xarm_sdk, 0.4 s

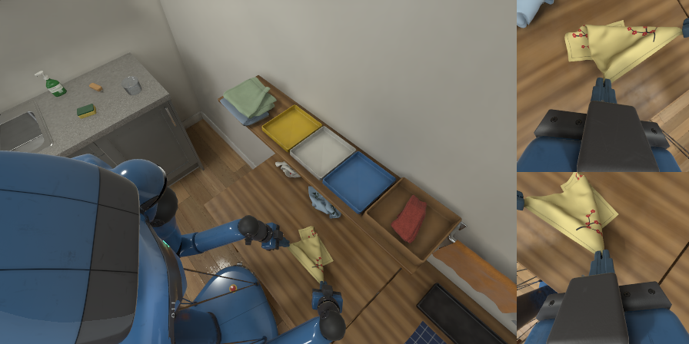R 460 -111 95, 30 50 -81, 85 -53 -1, 2. L 406 93 94, 51 -28 -82, -48 -88 0, 2. Base. Camera 260 -185 1138, 15 52 -84, 91 -41 -9
right.set_servo_cartesian([459.7, -110.7, 94.5, -179.6, -35.5, 57.8])
right.set_gripper_position(19)
left.set_servo_cartesian([405.9, 92.8, 94.2, -179.9, -35.4, -28.6])
left.set_gripper_position(22)
base.move(0.0, 0.0, 0.0)

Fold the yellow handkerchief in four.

right.set_servo_cartesian([431.6, -124.5, 65.8, -180.0, -34.5, 57.4])
right.set_gripper_position(0)
left.set_servo_cartesian([377.1, 80.3, 66.2, -180.0, -34.2, -27.7])
left.set_gripper_position(0)
